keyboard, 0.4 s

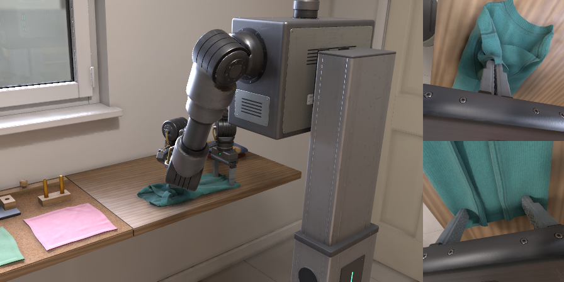R 66 680 1641, 0 100 0, -59 0 81, 92. L -125 638 1476, -8 99 7, -76 -11 65, 2. Base. Camera 697, 1 31 95, 100 -3 0

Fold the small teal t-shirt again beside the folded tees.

L> a4 r4 w7 e2
